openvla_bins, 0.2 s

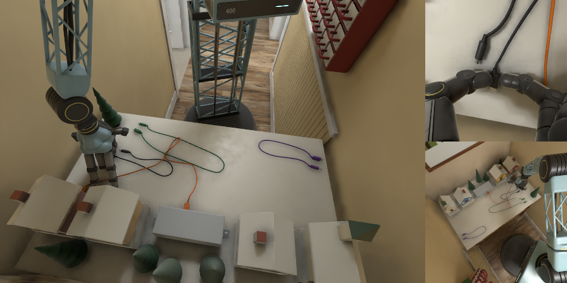R -374 56 740, -2 56 83, 12 83 -55, 11, tips 0 -19 159, 30 125 157, 0 16 160, -30 123 159. Base. Camera 676, 2 -54 -84

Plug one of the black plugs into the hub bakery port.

128 129 129 128 128 128 27 128 128 128 128 128 128 128 128 128 128 128 128 128 128 128
